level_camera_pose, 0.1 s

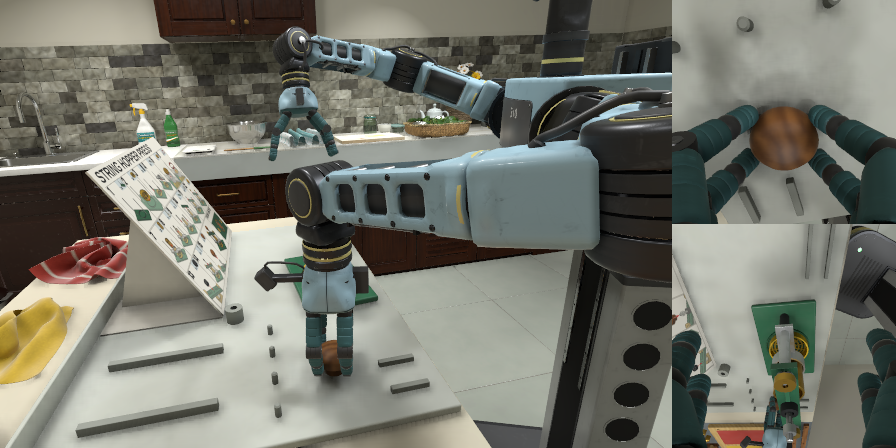R -78 136 852, 5 97 -25, 98 0 21, 112, tips 18 -66 131, 19 66 131, -19 66 131, -19 -66 131. L -18 337 431, 0 100 0, 5 0 100, 34, tips 19 25 131, 19 -26 131, -19 -26 131, -19 26 131. Base. Camera 377, -1 34 94, 100 4 0
R480534463505597475598500521112t500500500i500500500m500500500r500500500 L495584358500600500505500600034t500500500i500500500m500500500r500500500 B500500500

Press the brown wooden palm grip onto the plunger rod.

L495584358500600500505500600018t500497499i500505499m500505499r500495499
